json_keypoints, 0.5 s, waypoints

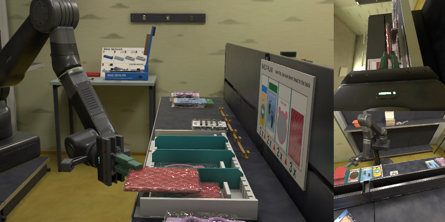R -169 -705 49, -40 -92 0, 0 0 -100, 8. Base. Camera -819 -1061 342, 89 39 -22, 40 -92 0
{"arm": {"points": [-121.1, -594.4, 48.6, -168.7, -704.5, 63.3, -168.7, -704.7, 34.8]}, "base": [0.0, 0.0, 0.000]}

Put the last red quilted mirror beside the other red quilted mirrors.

{"arm": {"points": [-120.5, -593.3, 30.5, -168.1, -703.4, 44.2, -168.1, -703.6, 18.5]}, "base": [0.1, -0.1, 0.000]}
